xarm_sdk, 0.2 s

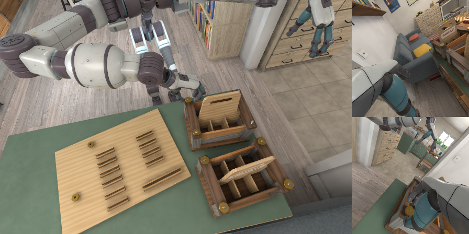R 671 6 918, 2 4 -100, 16 99 4, 40, tips 21 28 153, 33 88 155, 9 88 154. L 680 498 1046, 0 1 -100, -100 -1 0, 119, tips 21 14 152, 30 -130 154, 6 -130 154. Camera 1088 -155 1523, -49 11 -86, 34 94 -7
right.set_servo_cartesian([670.6, 5.8, 917.9, 177.5, 0.7, 170.6])
right.set_gripper_position(286)
right.move_thumb(21.2, 27.5, 153.1)
right.move_index(33.1, 87.9, 155.1)
right.move_middle(8.7, 88.1, 154.3)
left.set_servo_cartesian([679.7, 497.8, 1045.8, -179.8, 0.4, -89.7])
left.set_gripper_position(850)
left.move_thumb(21.4, 13.5, 151.9)
left.move_index(29.9, -129.6, 153.6)
left.move_middle(5.8, -130.1, 154.5)

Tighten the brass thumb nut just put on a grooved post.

right.set_servo_cartesian([669.1, 6.0, 917.9, 177.1, 0.2, 189.1])
right.set_gripper_position(234)
right.move_thumb(21.2, 32.5, 153.1)
right.move_index(34.1, 81.9, 154.1)
right.move_middle(8.7, 83.0, 154.3)
left.set_servo_cartesian([679.4, 498.7, 1045.8, -179.8, 0.3, -89.7])
